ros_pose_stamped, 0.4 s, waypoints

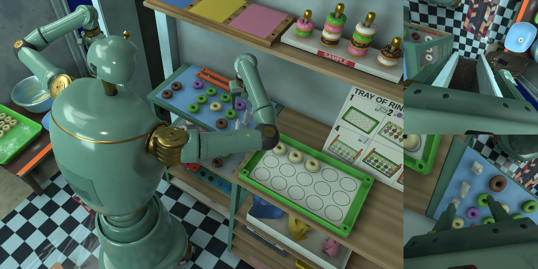R 520 -275 125, 0 0 -100, -67 75 0, 68. L 407 420 169, 0 0 -100, 1 100 0, 110. Base. Camera -355 -700 1105, 51 38 -77, 56 -83 -3
right_pose: {position: {x: 0.5204, y: -0.2747, z: 0.1255}, orientation: {x: -0.357, y: 0.934, z: -0.002, w: 0.001}}
right_gripper: {position: 0.0677}
left_pose: {position: {x: 0.4067, y: 0.4203, z: 0.1686}, orientation: {x: 0.003, y: 1.000, z: -0.001, w: 0.000}}
left_gripper: {position: 0.1100}
base: {forward: 0.0000, left: 0.0000, turn_left: 0.000}

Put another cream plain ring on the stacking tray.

right_pose: {position: {x: 0.5330, y: -0.1626, z: 0.0992}, orientation: {x: -0.353, y: 0.936, z: -0.002, w: 0.000}}
left_pose: {position: {x: 0.4068, y: 0.4205, z: 0.1687}, orientation: {x: 0.003, y: 1.000, z: -0.001, w: 0.000}}
base: {forward: 0.0002, left: 0.0002, turn_left: 0.000}
